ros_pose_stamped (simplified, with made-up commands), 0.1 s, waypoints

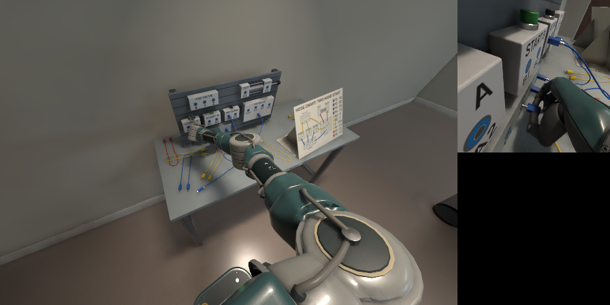R 743 -342 822, 44 -12 -89, -9 -99 9, 1, tips 16 35 105, 19 58 107, 7 45 63, -10 43 56, -22 42 51. Base. Head -33 48. Camera 119 -47 1450, 56 -36 -74, -55 -84 0
pose: {position: {x: 0.7432, y: -0.3421, z: 0.8224}, orientation: {x: 0.972, y: -0.033, z: 0.227, w: 0.052}}
gripper: {position: 0.0014}
thumb: {thumb_x: 0.0156, thumb_y: 0.0349, thumb_z: 0.1054}
index: {index_x: 0.0188, index_y: 0.0576, index_z: 0.1075}
middle: {middle_x: 0.0066, middle_y: 0.0451, middle_z: 0.0628}
ring: {ring_x: -0.0104, ring_y: 0.0426, ring_z: 0.0559}
little: {little_x: -0.0219, little_y: 0.0420, little_z: 0.0507}
base: {forward: 0.0000, left: 0.0000, turn_left: 0.000}
head: {pan: -0.577, tilt: 0.836}

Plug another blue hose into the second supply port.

pose: {position: {x: 0.7448, y: -0.3395, z: 0.8254}, orientation: {x: 0.971, y: -0.036, z: 0.231, w: 0.048}}
gripper: {position: 0.0000}
thumb: {thumb_x: 0.0202, thumb_y: 0.0517, thumb_z: 0.0962}
index: {index_x: 0.0218, index_y: 0.0407, index_z: 0.0973}
middle: {middle_x: 0.0066, middle_y: 0.0442, middle_z: 0.0632}
ring: {ring_x: -0.0097, ring_y: 0.0421, ring_z: 0.0563}
little: {little_x: -0.0211, little_y: 0.0411, little_z: 0.0512}
base: {forward: 0.0001, left: -0.0004, turn_left: 0.000}
head: {pan: -0.572, tilt: 0.836}
